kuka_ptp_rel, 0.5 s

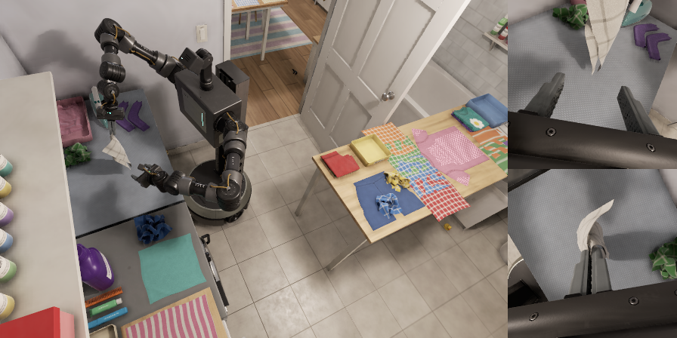R joints 137 23 -115 110 -51 20 -56, 532 -90 1134, 32 28 -90, 84 -52 13, 2. L joints 99 53 -101 117 -23 14 87, 523 117 1038, 19 -85 -48, -97 -23 2, 70. Torso joints 679. Base. Camera 675 984 2238, -42 -38 -83, -77 64 9

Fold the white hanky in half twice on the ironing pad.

R: PTP_REL {A1 0.49, A2 1.21, A3 -0.87, A4 -0.45, A5 1.96, A6 0.86, A7 -14.06}
R: GRIP(3.0)
L: PTP_REL {A1 -1.73, A2 -0.05, A3 0.75, A4 -1.56, A5 2.98, A6 2.97, A7 -3.11}
